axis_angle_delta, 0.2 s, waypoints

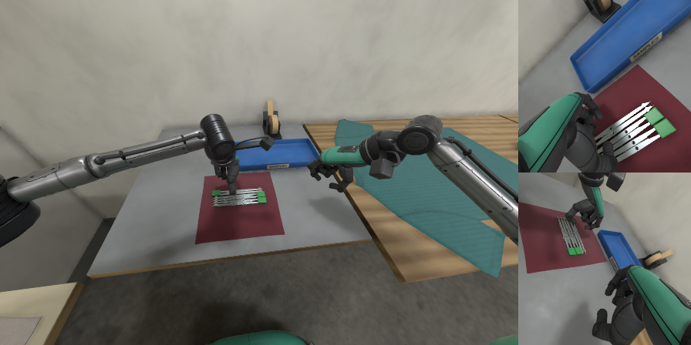R 467 -234 88, 1 1 -100, 77 64 1, 13, tips 17 27 107, 17 67 108, 6 43 74, -10 40 66, -21 39 60. L 531 11 33, -24 0 -97, -97 3 24, 24, tips 16 -20 106, 17 -74 108, 6 -44 74, -10 -40 66, -21 -39 60. Base. Camera 177 -12 430, 71 -11 -69, -12 -99 3

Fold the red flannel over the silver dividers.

right position: 0.0 0.0 0.0; gripper: 1.2; thumb: 0.0 0.0 0.0; index: 0.0 0.0 0.0; middle: 0.0 0.1 0.0; ring: 0.0 0.0 0.0; little: 0.0 0.0 0.0
left position: -1.0 1.2 1.7; rotation: -0.13 -0.33 -0.94 5.9; gripper: 2.5; thumb: 0.0 0.1 0.0; index: 0.0 0.0 0.0; middle: 0.0 0.0 -0.1; ring: 0.0 0.0 0.0; little: 0.0 0.0 0.0
base: 0.0 0.0 0.0
